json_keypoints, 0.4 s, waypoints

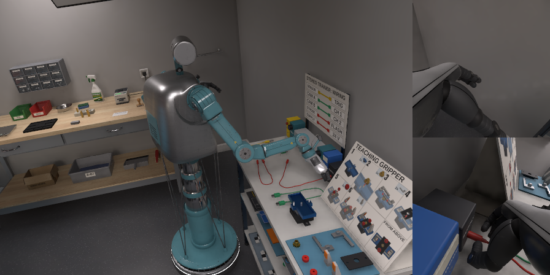R 481 -563 39, 46 -3 -89, -34 -93 -15, 13, tips 17 27 106, 17 66 107, 6 44 73. L 399 361 263, 39 -60 -70, -84 -54 0, 96, tips 15 12 123, 21 -106 124, 4 -106 125. Base. Camera -475 -1414 933, 35 82 -45, 88 -45 -13
{"right": {"points": [426.6, -559.5, 146.1, 486.8, -547.6, 41.7, 475.7, -578.0, 37.0], "thumb": [17.4, 27.4, 106.2], "index": [17.4, 66.2, 107.5], "middle": [6.2, 43.9, 72.6]}, "left": {"points": [352.3, 433.7, 346.6, 350.1, 329.9, 263.0, 447.7, 392.6, 263.1], "thumb": [15.2, 11.9, 123.1], "index": [21.2, -105.6, 124.2], "middle": [4.1, -106.2, 125.3]}, "base": [0.0, 0.0, 0.000]}

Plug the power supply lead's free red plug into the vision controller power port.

{"right": {"points": [394.7, -530.6, 169.4, 454.4, -514.0, 65.4, 446.9, -544.8, 61.1], "thumb": [17.3, 27.6, 106.2], "index": [17.1, 66.9, 107.4], "middle": [6.2, 44.0, 74.1]}, "left": {"points": [351.9, 433.8, 346.8, 349.7, 330.0, 263.1, 447.3, 392.7, 263.2]}, "base": [-0.1, 0.1, 0.000]}
